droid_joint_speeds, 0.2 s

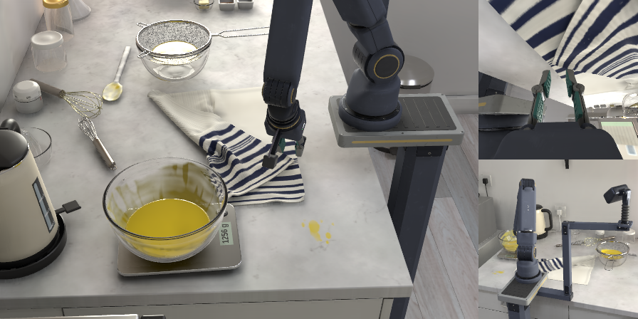R joints -11 24 26 142 -34 47 -1, 281 43 41, -18 -44 -88, 93 -38 0, 28. Camera 441 1156 879, -4 -79 -62, -100 4 0

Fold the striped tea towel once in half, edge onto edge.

[-0.06, 0.15, -0.09, 0.02, -0.15, -0.13, 0.15, 0.71]
